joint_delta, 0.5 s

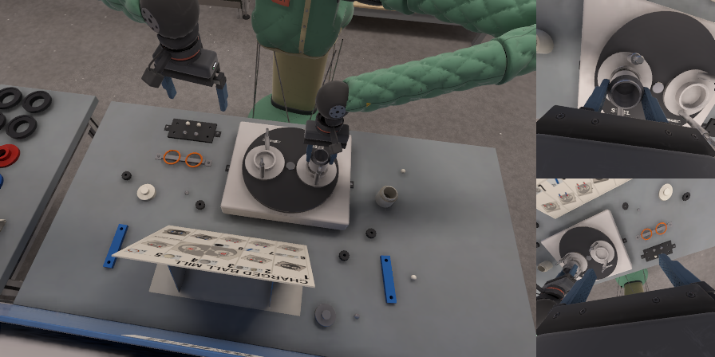R joints 116 34 -93 100 -68 97 -114, 736 -77 386, 0 0 -100, 0 -100 0, 110. L joints 118 52 -120 126 89 -73 80, 655 216 140, 17 3 -98, 14 -99 0, 55. Torso joints 573. Base. Camera 1129 196 903, -43 -12 -89, -28 96 0

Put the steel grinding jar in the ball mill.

L484498496499482509507490 B500500500
